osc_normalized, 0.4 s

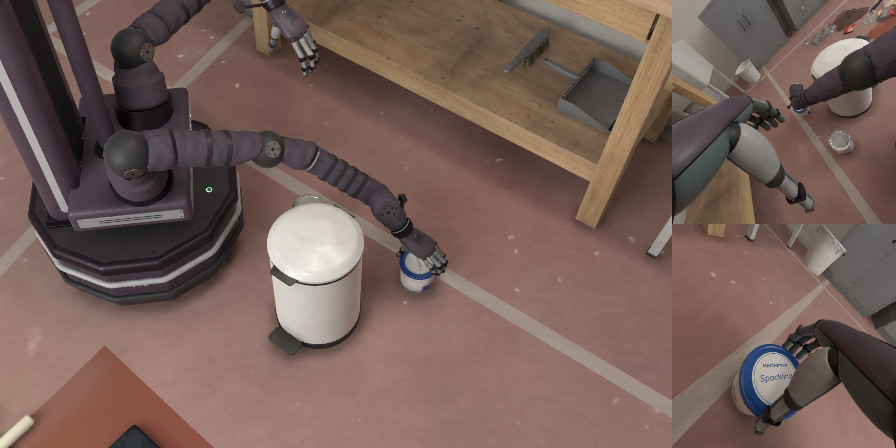R 806 -281 99, 3 -1 -100, 85 -52 3, 112, tips 15 -23 138, 21 103 141, 4 104 141, -12 98 136, -28 99 120. L 480 102 572, 0 0 -100, -64 76 0, 114, tips 15 25 137, 21 -109 141, 4 -109 140, -13 -110 136, -28 -111 118. Camera 401 -1476 1931, 8 59 -80, 99 -13 0

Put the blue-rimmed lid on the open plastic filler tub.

[0.000, 0.000, 0.000, 0.000, 0.000, 0.000, -1.00, -0.002, -0.100, -0.031, 0.005, 0.081, -0.004, -0.001, 0.060, 0.000, 0.000, 0.034, 0.000, 0.000, 0.006, 0.006, 0.000, 0.000, 0.000, 0.000, 0.000, 0.000, -1.00, 0.000, 0.000, 0.000, 0.000, 0.000, 0.000, 0.000, 0.000, 0.000, 0.000, 0.000, 0.000, 0.000, 0.000, 0.000]
